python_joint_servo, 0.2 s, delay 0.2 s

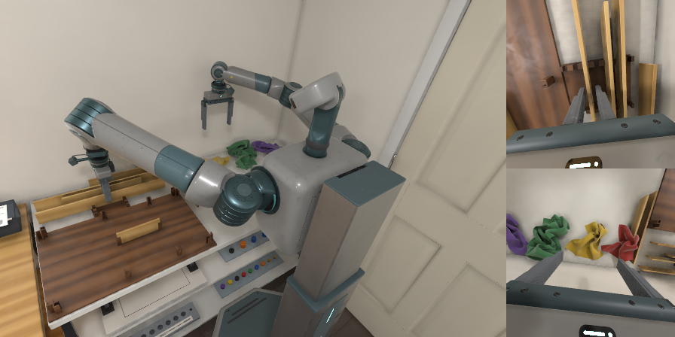R joints 99 16 -86 68 -84 99 -127, 718 -81 251, 0 0 -100, 0 100 0, 128. L joints -66 144 21 76 133 -48 -79, 677 460 34, 0 0 -100, 100 1 0, 24. Torso joints 680. Base. Camera -352 576 855, 63 -55 -56, -59 -80 12
right.servo_j([1.731, 0.277, -1.497, 1.184, -1.475, 1.736, -2.221])
right.gripper.move(0.128)
left.servo_j([-1.145, 2.509, 0.365, 1.326, 2.314, -0.844, -1.384])
left.gripper.move(0.024)
torso.move(0.680)
base.move(0.000, 0.000, 0.000)

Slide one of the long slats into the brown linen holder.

right.servo_j([1.731, 0.277, -1.497, 1.182, -1.475, 1.736, -2.222])
left.servo_j([-1.148, 2.509, 0.366, 1.323, 2.315, -0.845, -1.386])
left.gripper.move(0.020)
